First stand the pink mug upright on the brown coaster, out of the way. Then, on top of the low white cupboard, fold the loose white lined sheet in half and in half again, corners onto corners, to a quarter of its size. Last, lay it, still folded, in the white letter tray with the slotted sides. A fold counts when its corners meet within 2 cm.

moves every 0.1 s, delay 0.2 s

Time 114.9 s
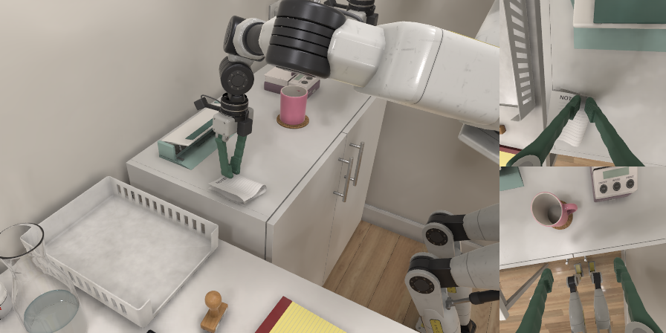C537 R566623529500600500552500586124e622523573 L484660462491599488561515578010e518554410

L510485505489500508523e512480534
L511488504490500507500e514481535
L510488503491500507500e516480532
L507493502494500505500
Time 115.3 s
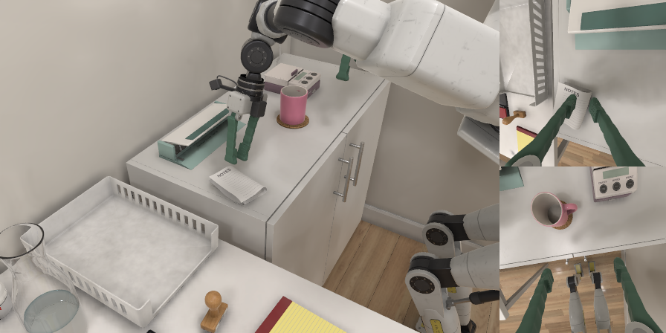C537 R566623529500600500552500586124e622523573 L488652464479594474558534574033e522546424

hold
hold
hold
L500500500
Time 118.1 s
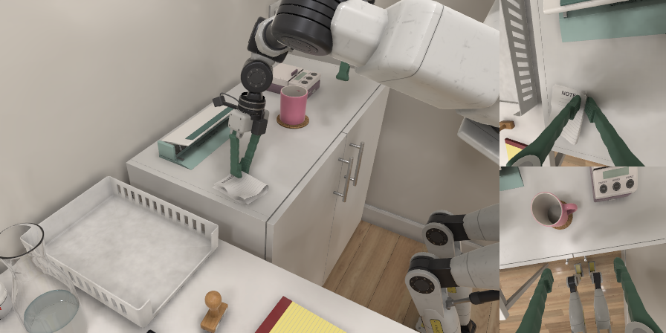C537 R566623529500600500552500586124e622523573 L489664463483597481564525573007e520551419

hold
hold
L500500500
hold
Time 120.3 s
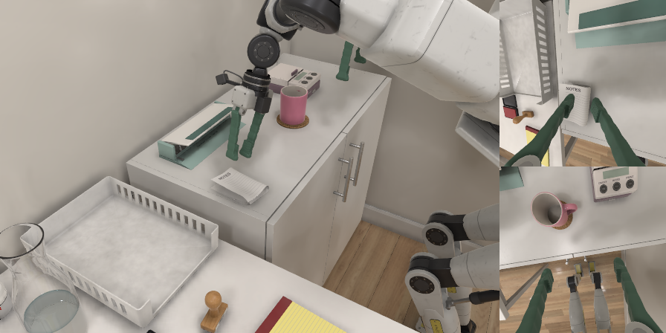C537 R566623529500600500552500586124e622523573 L489650463478594475563533571035e523542422

L489501487513495489500
L492504490510496492500
L494508494507497495500
L497511497e495515488
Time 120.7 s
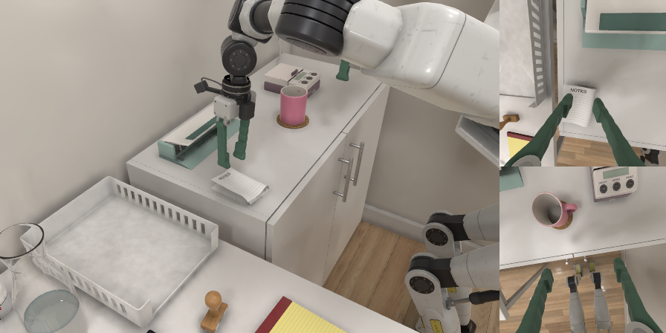C537 R566623529500600500552500586124e623523573 L484651457495600494560508580042e520546402

L498513497501500499500
L498515497501500499500
L497515497
L496515495502500499500
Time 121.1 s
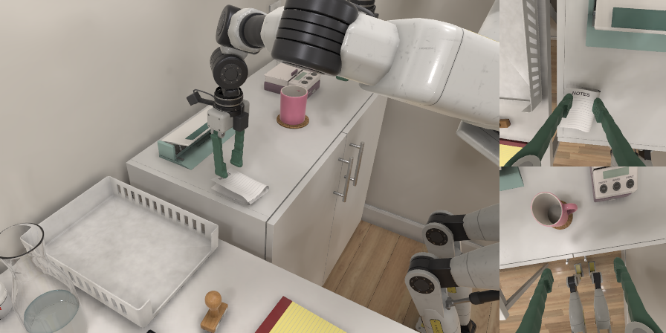C537 R566623529500600500552500586124e622523573 L483655455498600497559503580042e519551399

L495514494502500498503
L496513494502500499503
L497512495
L498509497
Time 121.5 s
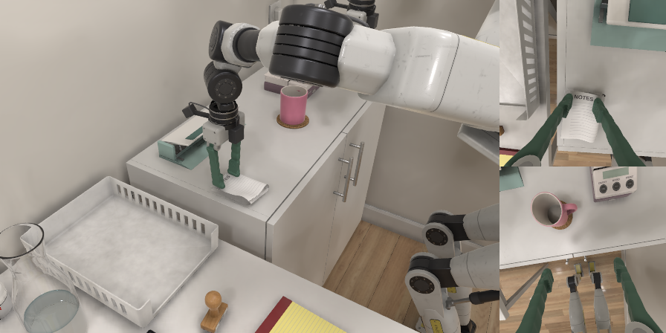C537 R566623529500600500552500586124e623523573 L481662453500600500559500581045e517556396

L499508499500500500493
L500506501
L501504501499500500494
L502504501
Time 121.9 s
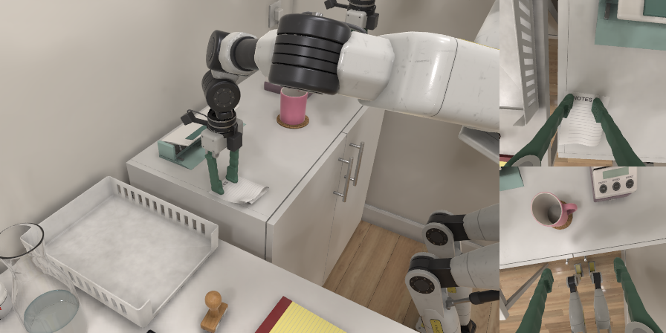C537 R566623529500600500552500586124e623523573 L480665452500600501559499581038e517558396

L502503501499500500495
L502504501
L501503501499500501497
L501503501499500501490
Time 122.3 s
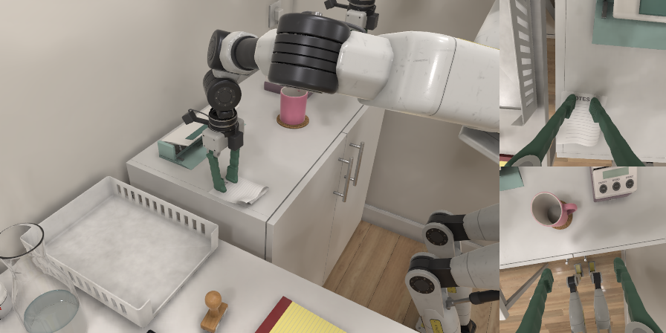C537 R566623529500600500552500586124e622523573 L481665453500600501559499581028e517558396

L500503500500500500505
L500503499500500500509
hold
hold
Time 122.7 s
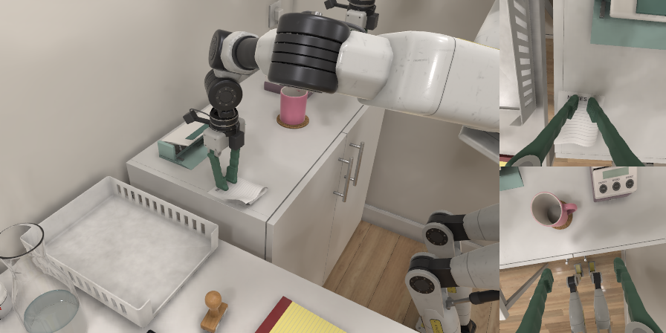C537 R566623529500600500552500586124e622523573 L481665454500600501559499581018e517558397

hold
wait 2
L500502499497500502505
L499501498495500504510
L499500498494500504500
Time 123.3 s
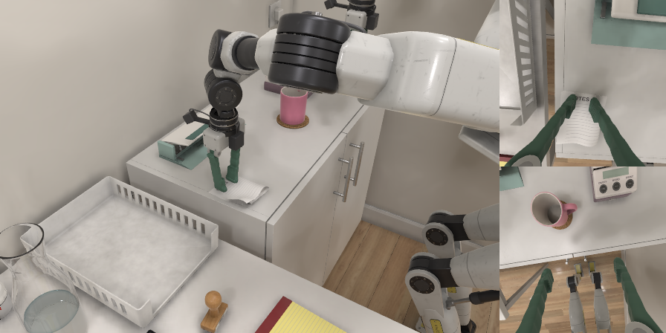C537 R566623529500600500552500586124e622523573 L481665453500600501559500581027e517558396

L499500498495500503500
L499502499498500501500
L499505499502500498500
L500506499505500496500
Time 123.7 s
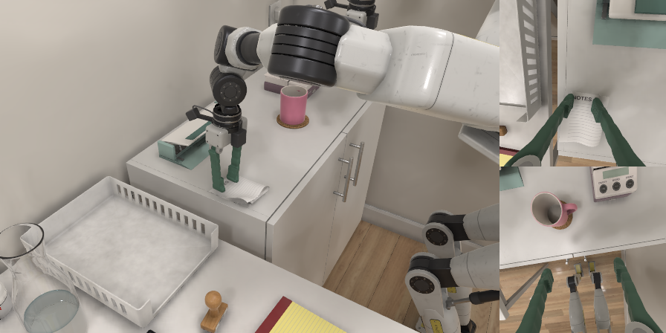C537 R566623529500600500552500586124e622523573 L481664453495600494559508580037e517556400

L500507499505500496496
L500507500503500498500
L501506501501500500492
L502506502
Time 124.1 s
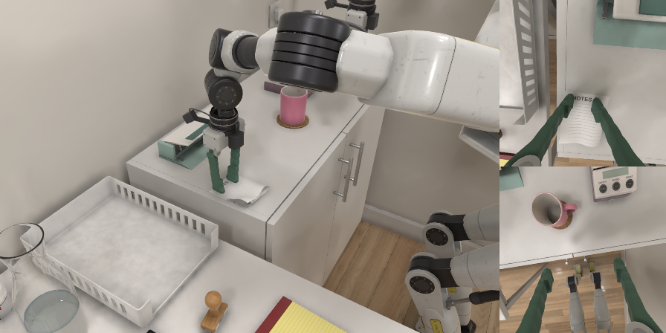C537 R567623529500600500552500586124e623523573 L481665453500600500559500580037e517558397

L501506501499499500493
L502506502
L503506502499500500494
L503506502
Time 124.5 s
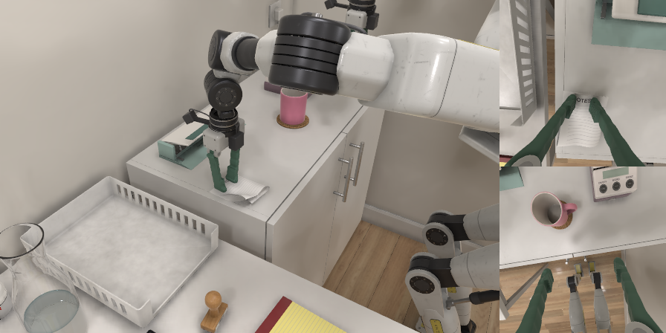C537 R567623529500600500552500586124e622523573 L481665453500600501559499581026e517558396

L502506502
hold
hold
hold
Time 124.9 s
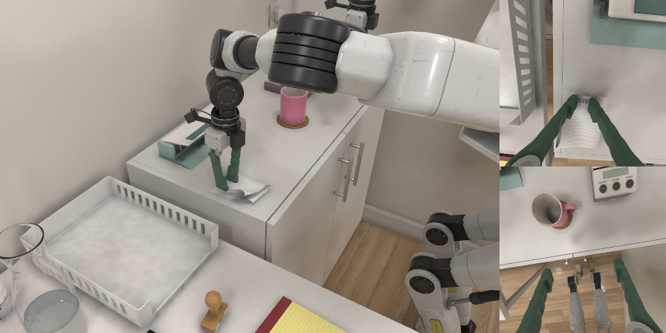C537 R567623529500600500552500586124e622523573 L482665454499600500559500581022e517558397

L501506501500500500494
L501506501500500500490
hold
L501507500499500500490
L500507499
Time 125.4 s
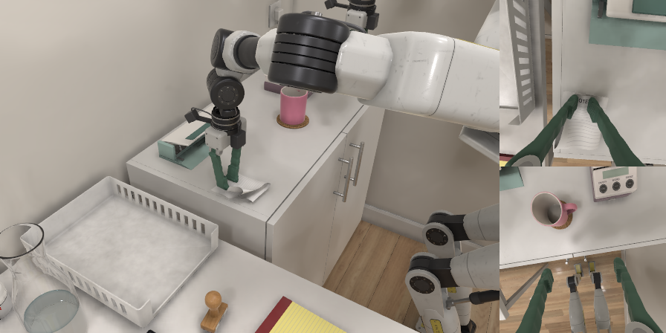C537 R567623529500600500552500586124e622523573 L482665455499600500559500581017e517558397

L500507499
hold
L500507498499500500495
hold
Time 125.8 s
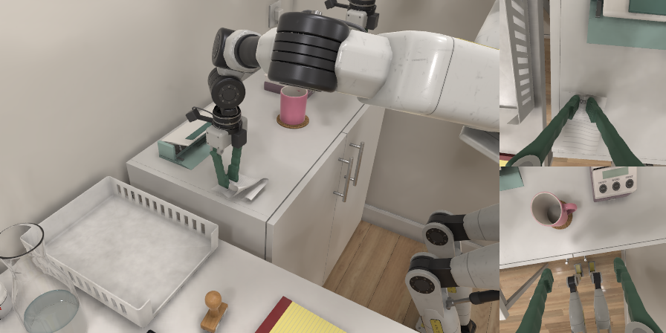C537 R567623529500600500552500586124e622523573 L482665455499600500559501581014e517558398

hold
L499507498
hold
L499506498500500500510
L499501498499500501505
L500495498498500501511
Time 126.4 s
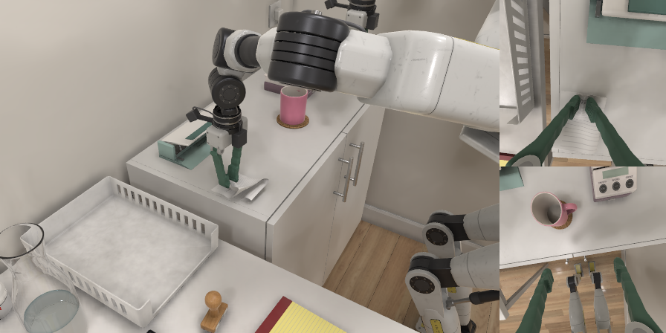C537 R567623529500600500552500586124e622523573 L483665455499600499559501581012e517558398

L501488501498500501500
L503482505497500502505
L506477508492500506500
L508474510488500509508
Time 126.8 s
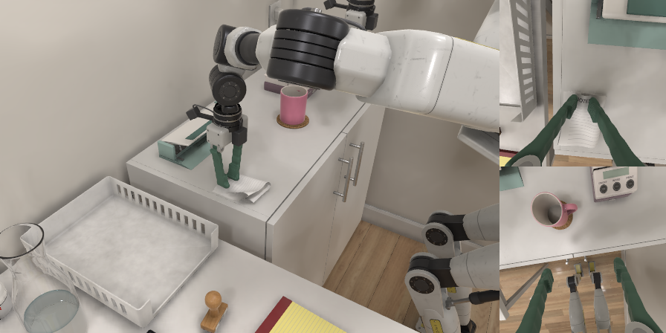C537 R566623529500600500552500586124e623523573 L482663455498600498559503581022e517556399

L509478512486500510500
L510484513486500510504e512480551
L511489514485500511500e517480558
L510489513486500510500e520483556
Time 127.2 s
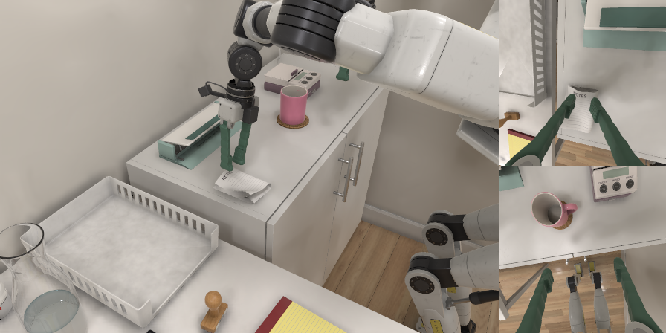C537 R566623529500600500552500586124e622523573 L486652460485597480557525578033e521547417

L506493509491500506500e514491536
hold
hold
hold
